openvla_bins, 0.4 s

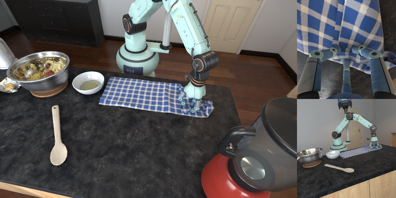R 207 35 742, -3 70 72, 97 20 -16, 33, tips 0 -24 147, 21 12 147, -21 13 147. Camera 570, 3 -69 -72

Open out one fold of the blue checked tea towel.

128 129 129 128 128 128 38 128 134 128 124 125 128 133 125 128
